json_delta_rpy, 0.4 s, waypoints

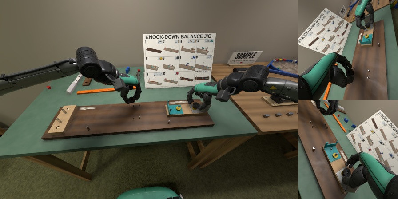R 449 -251 74, 1 0 -100, 86 52 0, 35, tips 15 22 124, 24 72 125, 6 72 125, -10 40 66, -21 39 59. L 472 34 107, 0 1 -100, -64 77 1, 23, tips 16 -27 125, 24 -64 125, 7 -66 126, -10 -41 61, -21 -40 56. Base. Head -5 38. Camera 145 -8 435, 69 -7 -72, -9 -100 1

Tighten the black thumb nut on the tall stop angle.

{"right": {"position": {"x": -0.2, "y": 0.0, "z": -0.7}, "rotation": {"roll": 0.3, "pitch": 0.1, "yaw": 0.1}, "grip": 0.28, "thumb": {"thumb_x": 0.0, "thumb_y": 4.2, "thumb_z": 0.0}, "index": {"index_x": 0.0, "index_y": -4.0, "index_z": 0.0}, "middle": {"middle_x": 0.0, "middle_y": -4.1, "middle_z": 0.0}, "ring": {"ring_x": 1.0, "ring_y": 0.0, "ring_z": 0.0}, "little": {"little_x": 0.0, "little_y": 0.0, "little_z": 1.0}}, "left": {"position": {"x": -0.2, "y": 0.2, "z": 0.2}, "grip": 0.08, "thumb": {"thumb_x": 0.0, "thumb_y": -4.2, "thumb_z": -0.9}, "index": {"index_x": -0.2, "index_y": 1.2, "index_z": -0.3}, "middle": {"middle_x": -0.1, "middle_y": 3.0, "middle_z": -1.0}, "ring": {"ring_x": -0.1, "ring_y": -0.2, "ring_z": -0.7}, "little": {"little_x": 0.2, "little_y": 0.0, "little_z": 0.1}}}
